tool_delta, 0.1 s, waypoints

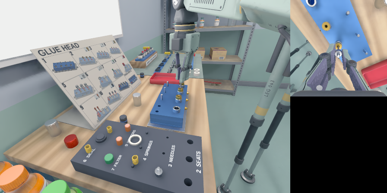R 126 188 490, 0 100 0, -67 0 74, 14. Base. Camera 277, -3 48 88, 100 6 0

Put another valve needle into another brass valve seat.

R500500507499500501494
